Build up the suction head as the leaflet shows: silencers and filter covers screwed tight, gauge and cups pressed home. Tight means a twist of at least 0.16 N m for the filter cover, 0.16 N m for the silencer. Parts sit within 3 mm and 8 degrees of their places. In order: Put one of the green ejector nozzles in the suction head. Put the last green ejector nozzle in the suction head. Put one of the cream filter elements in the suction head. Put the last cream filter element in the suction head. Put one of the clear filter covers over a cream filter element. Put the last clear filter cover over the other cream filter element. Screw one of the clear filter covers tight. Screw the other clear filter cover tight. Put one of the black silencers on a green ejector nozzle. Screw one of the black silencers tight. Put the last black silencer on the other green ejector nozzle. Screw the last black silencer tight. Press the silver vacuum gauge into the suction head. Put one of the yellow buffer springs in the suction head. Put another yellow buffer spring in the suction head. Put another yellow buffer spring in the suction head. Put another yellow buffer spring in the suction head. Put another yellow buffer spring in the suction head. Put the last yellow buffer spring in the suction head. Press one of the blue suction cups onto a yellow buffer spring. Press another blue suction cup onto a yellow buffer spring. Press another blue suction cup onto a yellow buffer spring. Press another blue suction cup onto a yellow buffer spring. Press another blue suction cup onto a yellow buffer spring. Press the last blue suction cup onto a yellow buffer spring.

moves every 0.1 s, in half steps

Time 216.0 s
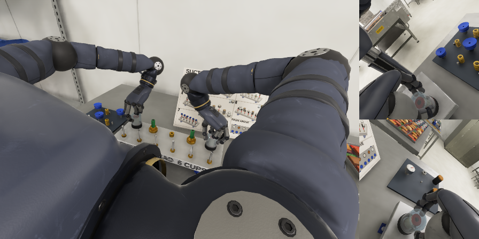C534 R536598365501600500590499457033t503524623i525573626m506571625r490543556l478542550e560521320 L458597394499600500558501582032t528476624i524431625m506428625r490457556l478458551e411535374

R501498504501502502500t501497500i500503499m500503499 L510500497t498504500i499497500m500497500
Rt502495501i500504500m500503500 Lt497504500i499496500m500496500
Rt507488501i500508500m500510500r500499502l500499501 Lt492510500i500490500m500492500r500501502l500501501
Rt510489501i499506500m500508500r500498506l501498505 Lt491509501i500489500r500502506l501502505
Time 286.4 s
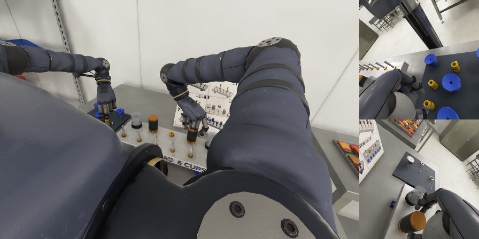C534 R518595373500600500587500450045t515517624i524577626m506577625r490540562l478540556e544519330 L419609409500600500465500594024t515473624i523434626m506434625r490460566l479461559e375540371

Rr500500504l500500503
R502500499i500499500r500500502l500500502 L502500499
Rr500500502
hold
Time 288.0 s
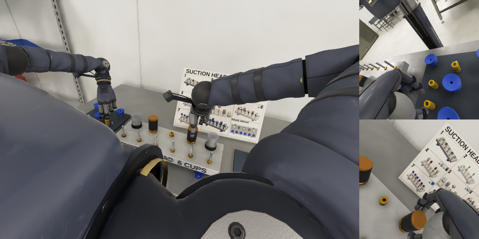C534 R518595372501600500505500600045t515517624i524576626m506577625r490540566l479539559e572511303 L419609409500600500465500594024t515473624i523434626m506434625r490460566l479461559e375540371

R503500501501420502500
R501498504501442502500e501474483
R501500502499454503500
R501500502500458500500
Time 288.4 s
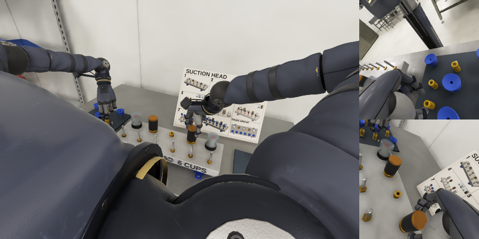C534 R518595372500600499465501594045t515517624i524576626m506577625r490540566l479539559e573506298 L419609410500600500465500594024t515473624i523434626m506434625r490460566l479461559e375540371

R503500501500458500500e505508496
R503500501500454500500e528550489
R503500501500450500500e539578485
R502500499500446500500
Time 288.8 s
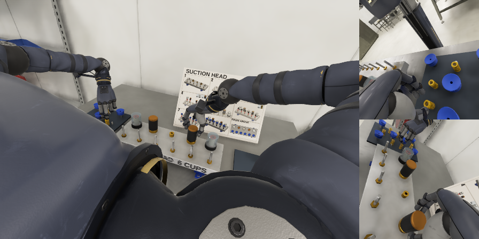C534 R518595373500600500432501573045t515517624i524576626m506577625r490540566l479539559e577514297 L419609409500600500465500594024t515473624i523434626m506434625r490460566l479461559e375540371

R500500500501444502500
R498500501501442502500
R500500500500426500500
R500502500500408500500e476544548
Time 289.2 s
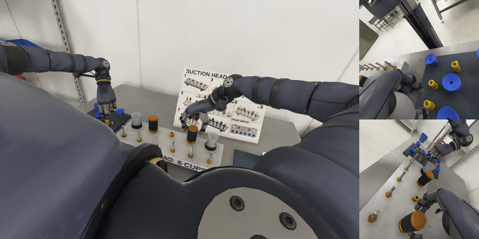C534 R518595372500600499405500531045t515517624i524576626m506577625r490540566l479539559e579528299 L419609409500600500465500594024t515473624i523434626m506434625r490460566l479461559e375540371

R500502500500396500500
R498500501502386499500e443526577
R498500501502382499500
R498500501499380498500e417508582
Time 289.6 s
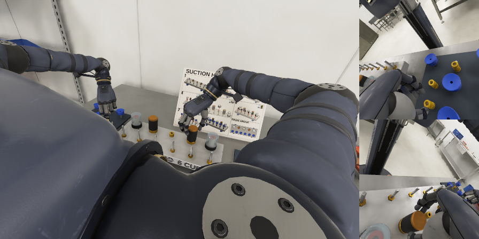C534 R518595373499600501414499449045t515517624i524576626m506577625r490540566l479539559e568534314 L419609410500600500465500594024t515473624i523434626m506434625r490460566l479461559e375540371

R500500500499380498500
R500498500501380497500t500501500i500498500m500499500e417490563
R500500500501410496500t500505500i500494500m500495500
R502498499499458496500i500494500
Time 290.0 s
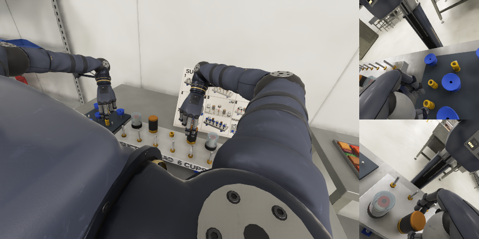C534 R517595372499600500467500406041t515518624i524574626m506575625r490540566l479539559e552534327 L419609410500600500465500594024t515473624i523434626m506434625r490460566l479461559e375541371

Rt500505500i500494500m500495500
Rt500499500i500493500m500495500
Ri500493500m500495500
R500500500i500498499m500495500
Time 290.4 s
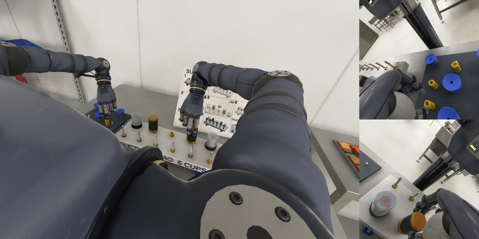C534 R518595372499600499471499404034t514519624i524567626m506568625r490540566l479539559e551534328 L419609409500600500465500594024t515473624i523434626m506434625r490460566l479461559e375540371

R501500502501532497500t501510499i499496499m500498499r500500499l500500499
R501502502502580499500t502518497i499492498m500496498r500500497l500500498e549504469
R503502501501610502500t502522495i498489497m500493497l501500497
R500500500500618500500m499491497r500500497e581498432 L502500499
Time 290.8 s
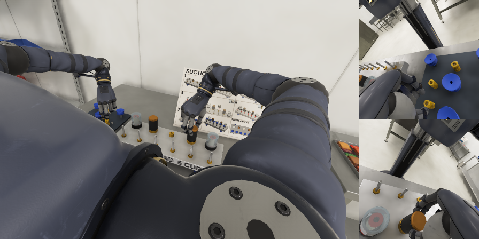C534 R518595373500600500429500429031t514523624i524567626m507569625r490540564l479539557e560534321 L419609410500600500465500594024t515473624i523434626m506434625r490460566l479461559e375540371

R500500500500620500500t503520495i498486496m499489496r500500497l501501497e580488423
R501500502501622502500r500500497
R503500501503616501500r500500497l500500498e565474416
R502500499503606501500m500490497r500500497l500500498
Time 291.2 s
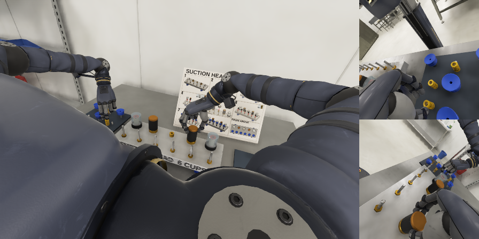C534 R518595373501600500402501519030t514523624i525567626m506568625r490540560l479540554e575531305 L419609409500600500465500594024t515473624i523434626m506434625r490460566l479461559e375540371

R504500499503596501500
R502500499501576502500e515454463
R502500499500560500500r500501498l500501498e497436484
R502500499500554500500
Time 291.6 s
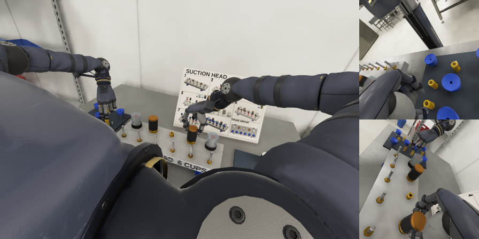C534 R517595373500600500426500567030t514523624i525567626m506569625r491541557l479540552e579520297 L419609410500600500465500593024t515473624i523434626m506434625r490460566l479461559e375540371

R502500499502552499500
R503500497499550498500r499501499l500501499
R503500497499548498500e479456507
R501502497500548500500e500500500
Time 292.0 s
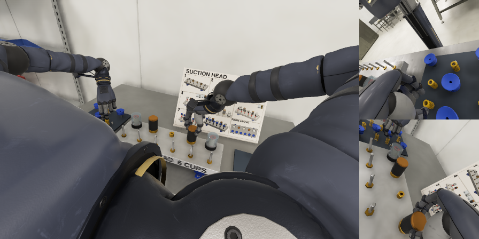C534 R517595373500600500455500589030t513523624i525567626m506569625r490541556l478542551e574508298 L419609410500600500465500594024t515473624i523434626m506434625r490460566l479461559e375540371

R503500497500546500500t504520495r500502499e512530498
R503500497500546500500e515544501
R501502497499556498500e515556508
R501502497499582498500
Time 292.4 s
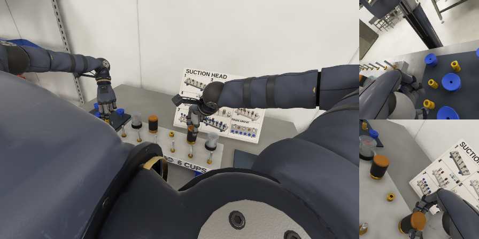C534 R518595373500600500494500600030t514523624i525567626m506569625r490543556l478542551e577516298 L419609410500600500465500594024t515473624i523434626m506434625r490460566l479461559e375540371

R503502497500604500500
R501502497500614500500
R501502497497618499500e432504583
R501502496497620499500e422502582
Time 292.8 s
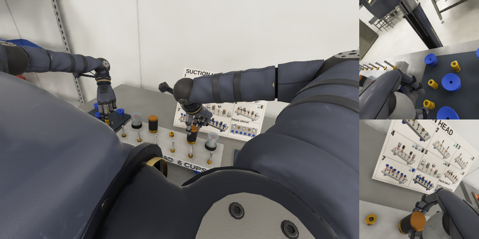C534 R518595373499600501571500570030t515523624i525567626m506568625r490543556l478542551e568520312 L419609410500600500465500594024t515473624i523434626m506434625r490460566l479461559e375540371

R501502496497622499500e417504575
R499502498497620499500
R499502498497620499500e426502551
R499502498498620501500e429484540
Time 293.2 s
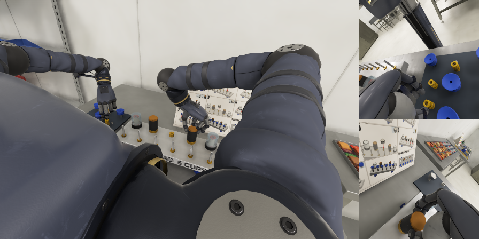C534 R518595373500600500599500487030t515522624i525567626m506568625r490543556l478542551e551521326 L419609410500600500465500594024t515473624i523434626m506434625r490460566l479461559e375540371

R497500499500608500500t501515497i498491498m500493498
R497500499500564500500t500504499i499497499m500498499e472508517
Rt500499500i500501500m500501500
R498500501500502500500t500498500i500502500m500502500 L499498498
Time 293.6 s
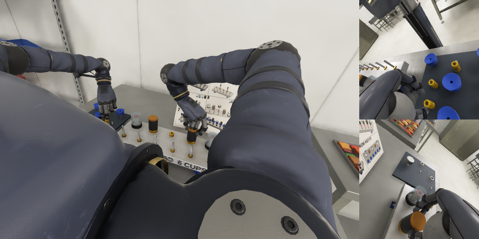C534 R518595373500600500586500450033t515521624i525568626m507570625r490543556l478542551e544520330 L419609410500600500465500594024t515473624i523434626m506434625r490460566l479461559e375540371

Rt500497500i500503500m500503500
Rt500496500i500505500m500504500
R500500500t500495500i499509499m500506500r500499502l500499501
Rt500498500i499507499r500498506l500498505
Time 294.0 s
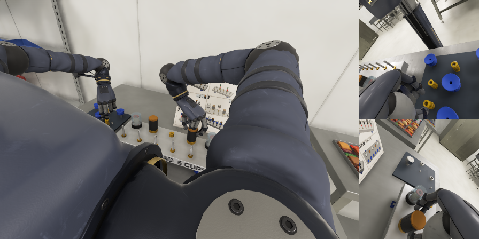C534 R518595373500600500586500450044t515517624i525576625m507575626r490542557l478541551e544521330 L419609410500600500465500594024t515473624i523434626m506434625r490460566l479461559e375540371

Ri499503500r500498505l500499504
R502500499r500498504l501499506 L502500499
Rr500498504
Ri500499500l501499504
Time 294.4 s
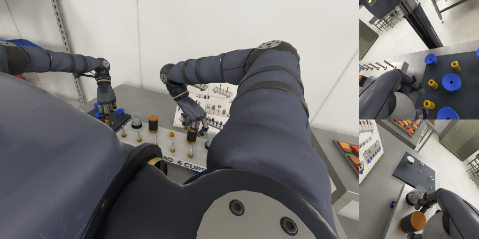C534 R518595373500600500586500450045t515517624i524577626m507577626r490539563l479539558e544521330 L419609410500600500465500594024t515473624i523434626m506434625r490460566l479461559e375540371

Rr500500502l500500502
Rr500501502
hold
R499500498500488500500
R500500500500446500500
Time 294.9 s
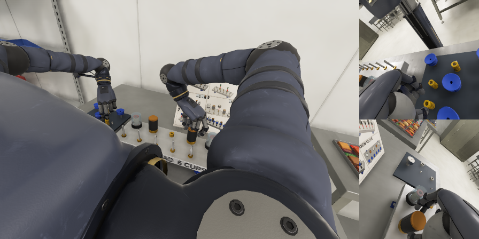C534 R518595373500600500588500453045t515517624i524577626m507577626r490540566l479539559e544520330 L419609410500600500465500594024t515473624i523434626m506434625r490460566l479461559e375540371

R502498499500404500500
R501498497501384502500e545464464
R501498497501380502500
R499498498500380500500e564474446
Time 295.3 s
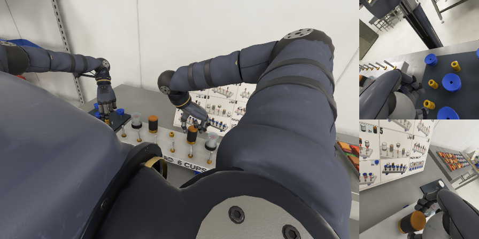C534 R518595373500600500595500531045t515517624i524577626m507577626r490540566l479539559e554514322 L419609409500600500465500594024t515473624i523434626m506434625r490460566l479461559e375540371

R500500500500382500500
R500500500500382500500e573490428
R500500500501382502500
R500500500503390501500e564502425 L497498499
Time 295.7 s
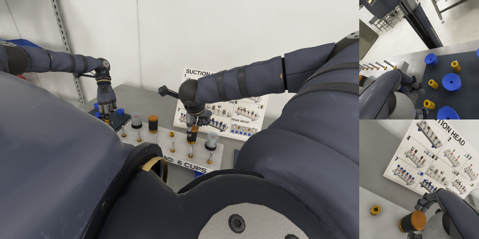C534 R518595373501600499546501589045t515517624i524577626m507577626r490540566l479539559e569512308 L419609410500600500465500594024t515473624i523434626m506434625r490460566l479461559e375540371

R502500499503398501500 L500498500
R502500499501416502500e524488457
R503498501501438502500e503474478
R501498504501452502500
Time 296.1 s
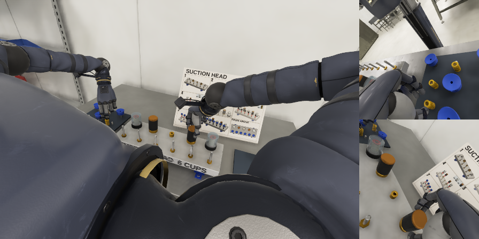C534 R518595372501600500473500596045t515517624i524577626m507577626r490540566l479539559e574509298 L419609410500600500465500594024t515473624i523434626m506434625r490460566l479461559e375540371

R501498504501456502500
R503500501500456500500e508508493
R503500501500452500500e526548489
R502500499500448500500e532576490
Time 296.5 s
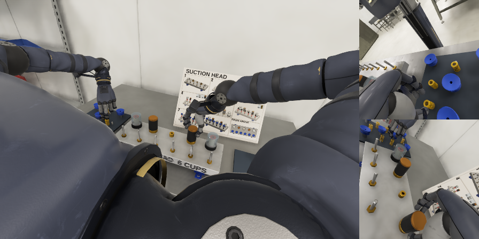C534 R518595373500600500442500582045t515517624i524577626m507577626r490540566l479539559e576512297 L419609410500600500465500594024t515473624i523434626m506434625r490460566l479461559e375540371

R502500499500446500500
R502500499500446500500
R500500500500440500500
R497500499500426500500
